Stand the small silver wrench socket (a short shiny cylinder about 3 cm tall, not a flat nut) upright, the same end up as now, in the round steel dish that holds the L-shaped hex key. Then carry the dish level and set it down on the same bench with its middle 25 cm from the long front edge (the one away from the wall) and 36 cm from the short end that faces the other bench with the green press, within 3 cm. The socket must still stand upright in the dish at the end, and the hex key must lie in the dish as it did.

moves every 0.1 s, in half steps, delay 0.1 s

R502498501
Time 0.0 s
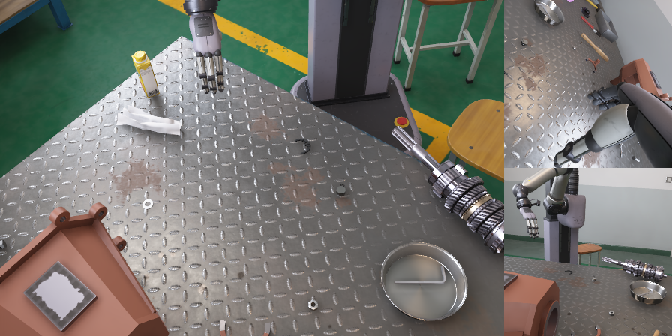C554 R465680447500600500510500400081t513490603i518589604m503590605r489590602e522601488

hold
Ri501500500r500491501
Rm501500500r500464495
Ri502500500m502500500r502447472
Rr502458456
Rr502482465
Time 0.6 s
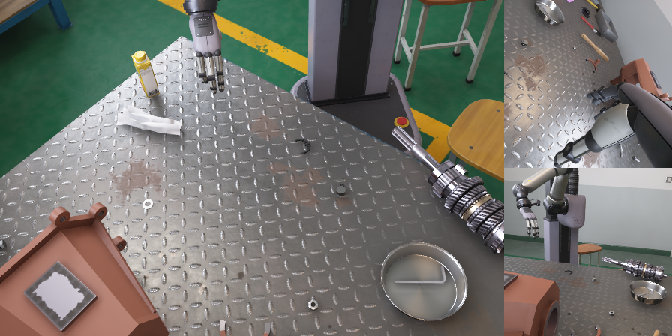C554 R465680447500600500510500400081t513490603i519589604m505590605r490542586e522601488

Rr501497483
Rr500499494
Rt500501500i500499500m500499500r500500495
R505500498t500509501i500488501m500491500
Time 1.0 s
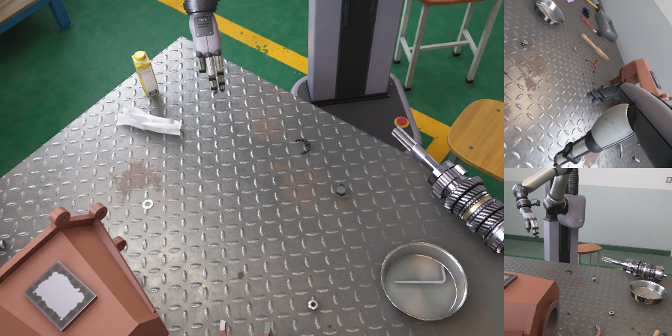C554 R465680447500600500510500400081t513489603i520589604m505590605r492533559e522601488

R510500494t500512501i500485501m500488500
R520500488497500501500t500514501i500487500m500488500
R531500481496500500500t500506500i500496500m500494500
R547498473494498499500t500505500i500498500m500495500
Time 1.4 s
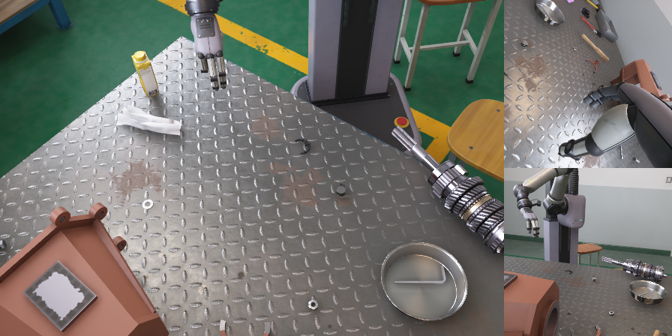C554 R467681446500600499510499400060t513503605i520573605m505577605r491534555e524601488

R557498468494498499500t500503500i500498500m500499500
R567498462491498500500t500511500i500493500m500495500r500500498
R574500457491498500500t500504500i500498500m500498500r500501500
R583502450491498500500t500499500i500502500r500500501e547500515
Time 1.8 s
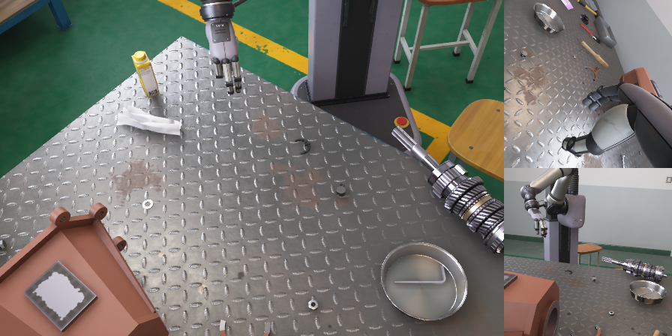C554 R476681440500600495511495401048t513510605i520569605m505573605r491534554e532602489

R588504444489498499500r500500501e532492525
R594504442489498499500i500502500e514480537
R598502443488498498500e503478540
R600502444489498499500t500499500e499480534
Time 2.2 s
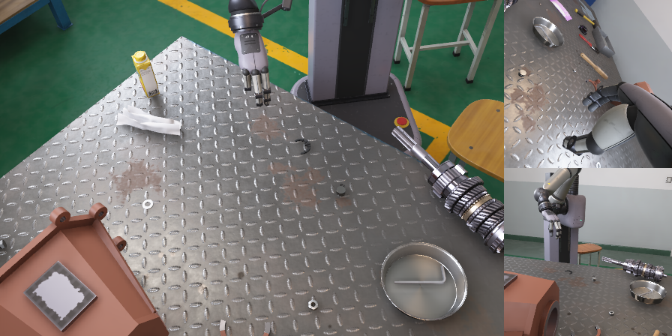C554 R489681432501600490512490401052t513508605i520572605m505572605r492534556e536601492

R597504444489498499500e495486525
R595504445489496499500e491488516
R590504449489496499500e493494508
R584502453489498499500e492496502
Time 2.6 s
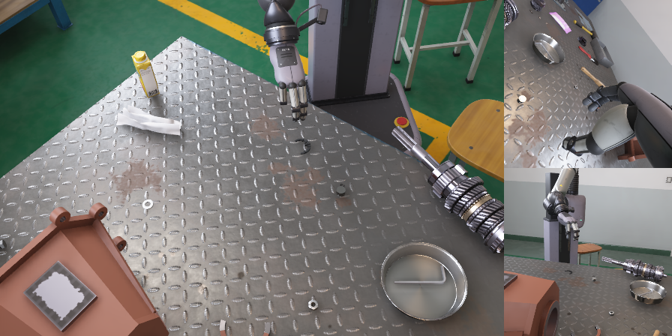C554 R505682422502599484513484402053t513507605i520572605m505572605r492534556e535598497

R577502456489498499500e488498498
R566500459492498498500e492502493
R556500465494498499500e498506492
R544500474494498499500e502506492
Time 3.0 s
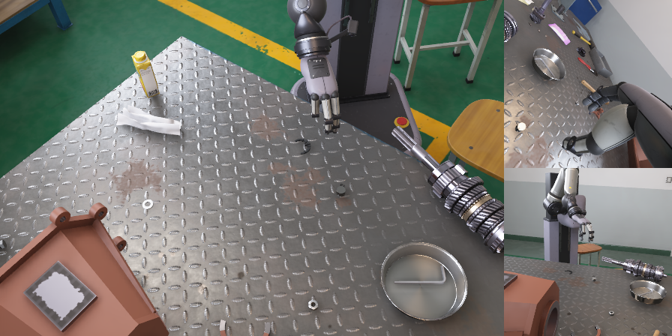C554 R520683413503598478514478403053t513507605i520572605m505572605r492534556e534598497

R532502484e498502495
R518500492e496500495
hold
hold
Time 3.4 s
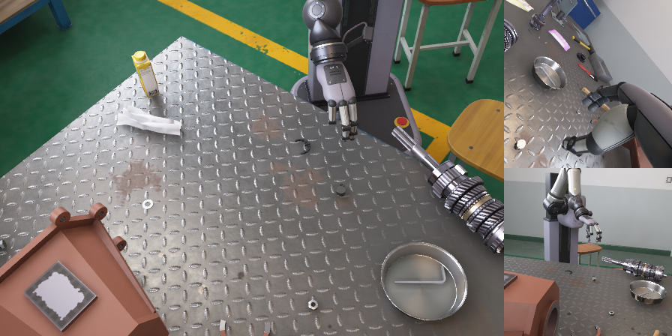C554 R525683409503597476515476404053t513507605i520572605m505572605r492534556e534598496

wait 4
R502496501
hold
hold
hold
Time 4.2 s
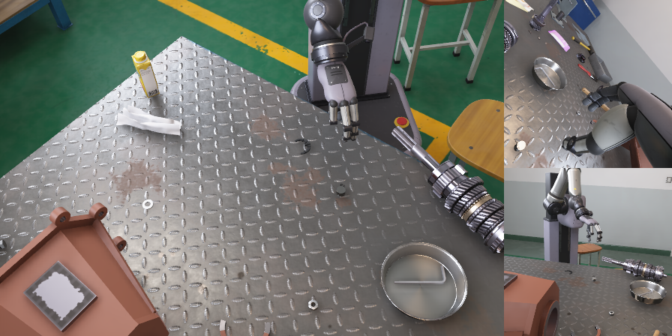C554 R525683409503597476515476404053t513507605i520572605m505572605r492534556e533598496

hold
R502504501
R502514501e502516501
R501532503e502532501
R501548503e503548499
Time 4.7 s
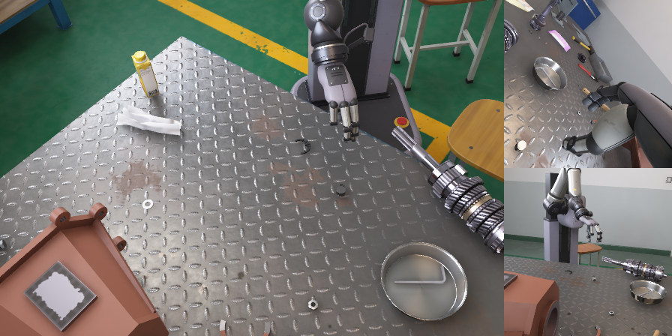C554 R525684409503597476515476404053t513507605i520572605m505572605r492534556e534599496

R500560500e508556493
R502560501e507556495
R502556501e504554497
R502550501e499552502
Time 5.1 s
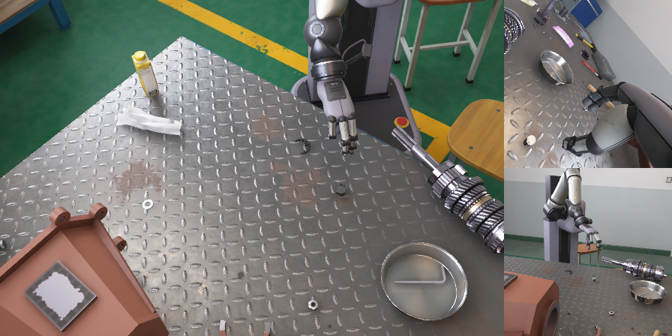C554 R525695410503597476515476404053t513507605i520572605m505572605r492534556e535610495

R502550501e500554500
R500552500e500554500
R500552500e500554500
R500552500e500554500
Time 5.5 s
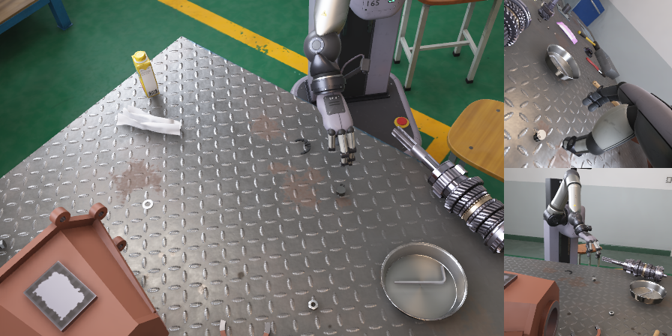C554 R525704409503597476515476404053t513507605i520572605m505572605r492534556e535619495

R502550501e499552502
R502544501e494548506
R502532501e491538509
Re492522507
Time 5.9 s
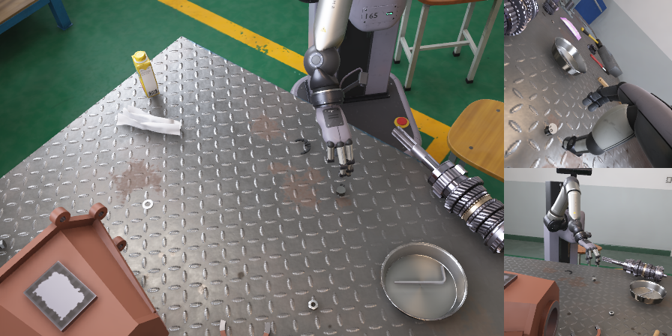C554 R525712409503597476515476404053t513507605i520572605m505572605r492534556e534627495

hold
hold
hold
hold
R501506498502500501500t500504500i500495500m500495500
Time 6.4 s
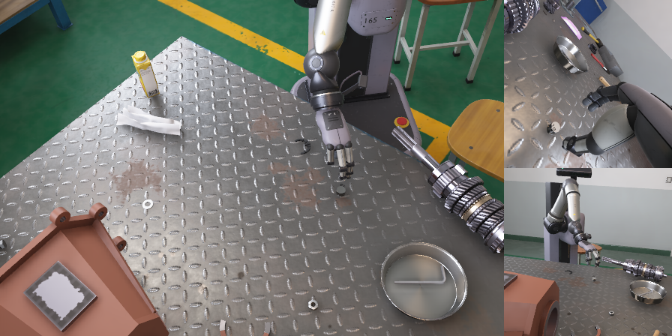C554 R525713409503597476515476404053t513507605i520572605m505572605r492534556e533628496

R503514495506500501500
R503528490512500502500t500504500i500495500m500495500
R505540487517500503500t500504500i500496500m500496500
R506548485520500502500t500502500i500499500m500498500
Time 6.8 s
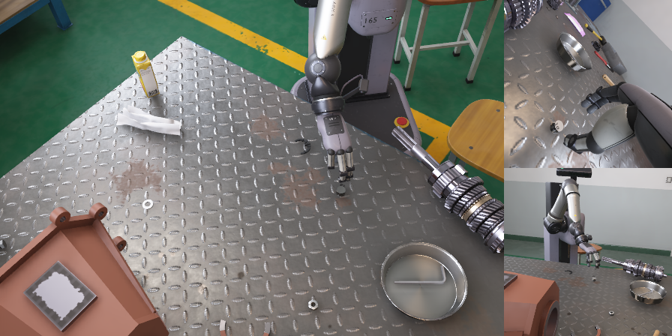C554 R525717408502598482515482403042t513511605i520566605m505566605r492534555e530629493

R507550483520500502500t501513498i500494499m500494498r500500498
R507546488517500503500t500502500i500498500m500498500r501500500e378524460
R504530489t500511498i500494499m500494499r500500499e347532470
R500510491503502502500t499496501i500502501m500502501r500500501e374528485
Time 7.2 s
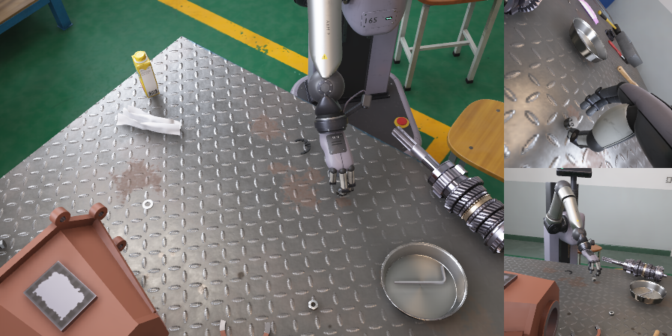C554 R526725406501600492515492402032t513518604i520562605m505563605r492534555e519632487

R498498495i500503500e428518494
Re477508501
Rt500497500
hold
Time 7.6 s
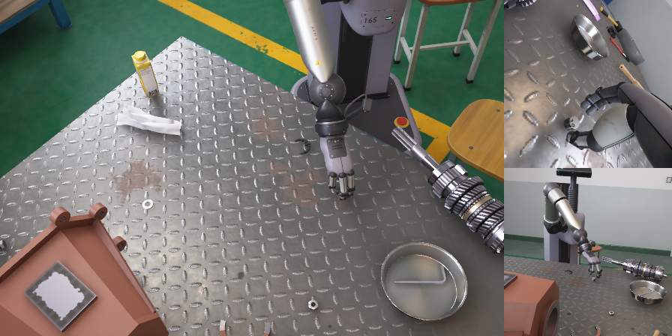C554 R526725406500600493514493401037t512515605i520565605m505564605r492534555e503635485

hold
R502502501
R502504501e491506495
R502510501e483510493
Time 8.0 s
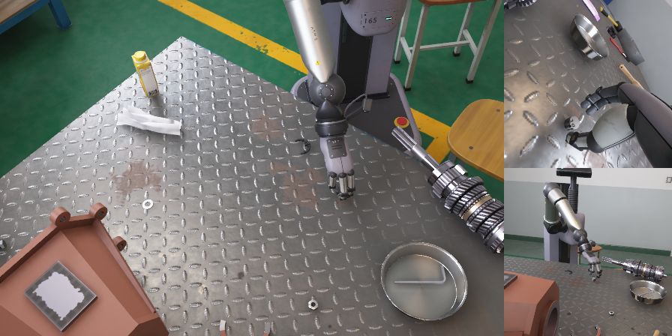C554 R526726406500600493515493401038t512514605i520565605m505564605r492534555e503636485

R502514501501498498500e480514491
R499516502e485514490
R500516500e489512491
R502512501e490510492
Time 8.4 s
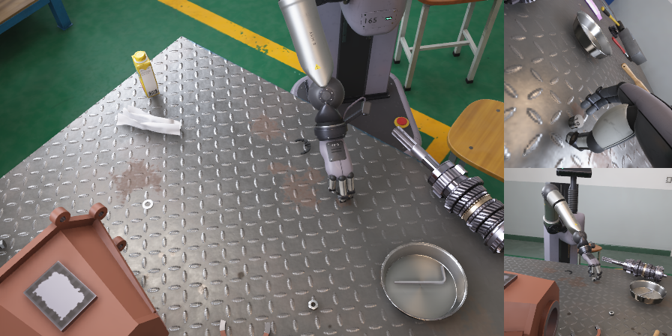C554 R526728406501600493515493401038t512514605i520565605m505564605r492534555e500638484

R502510501e492508493
Re495504497
hold
hold
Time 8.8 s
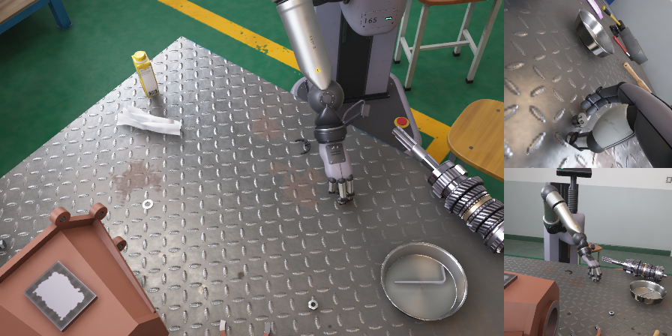C554 R526730406501600493515493401038t512514605i520565605m505564605r492534555e499639483

Rt500505500i500497500m500496500
Rt500506500i500496500m500495500
Rt500506500i500496500m500495500
Rt500505500i500496500m500495500
Rt500504500i500496500m500495500
